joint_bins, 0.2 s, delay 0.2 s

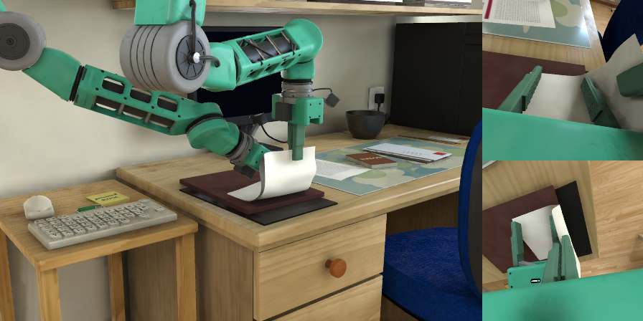R joints 28 -37 13 121 139 120 -20, 221 -351 93, 0 0 -100, -75 -66 0, 2. L joints -68 -8 42 35 134 21 42, 281 -333 42, 49 -67 -56, -81 -59 0, 72. Torso joints 385. Base. Camera -870 -393 360, 96 14 -23, 14 -99 0

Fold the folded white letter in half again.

126 129 128 127 125 130 129 0 126 114 132 139 124 132 131 79 128 128 128 128
